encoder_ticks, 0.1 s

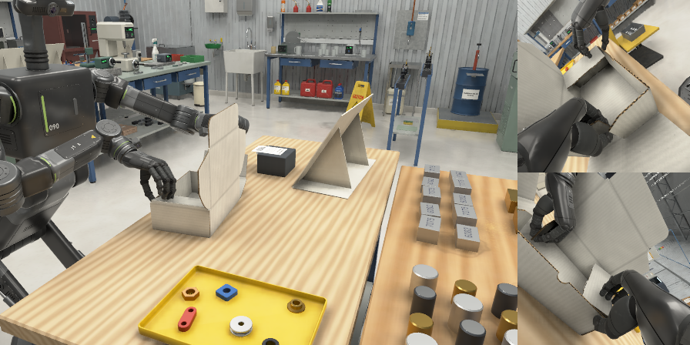R joints 68 33 -78 122 12 -95 64, 496 -94 85, 37 -21 -90, 92 18 34, 36, tips 13 22 124, 21 73 125, 4 73 125, -13 71 122, -28 73 109. L joints 65 26 -53 67 88 -78 -54, 562 115 19, 0 0 -100, -12 99 0, 0, tips 19 -40 123, 22 -53 125, 4 -50 124, -12 -50 119, -27 -49 109. Torso joints 282. Base. Camera 1115 -910 538, -36 86 -36, 92 38 1
2825,2421,1164,3439,2190,972,2778,36,13,22,124,21,73,125,4,73,125,-13,71,122,-28,73,109,2790,2349,1440,2813,3045,1164,1432,0,19,-40,123,22,-53,125,4,-50,124,-12,-50,119,-27,-49,109,282,0,0,2048

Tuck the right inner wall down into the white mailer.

2839,2430,1167,3411,2264,1021,2706,37,15,21,124,21,73,125,4,74,125,-13,70,122,-27,72,109,2780,2343,1438,2797,3041,1173,1415,0,23,-68,109,19,-34,116,4,-45,120,-12,-51,120,-27,-49,109,282,0,0,2048
